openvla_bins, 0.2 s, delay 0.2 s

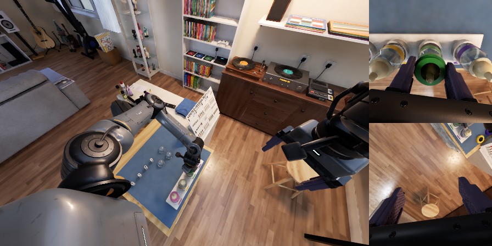R 253 104 310, 0 58 81, -42 -74 53, 94. L 32 301 809, -2 57 82, 68 -59 43, 51. Base. Camera 1737, 0 -58 -81

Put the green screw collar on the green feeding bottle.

128 128 128 128 128 128 255 130 130 128 132 125 130 112 128 128 128
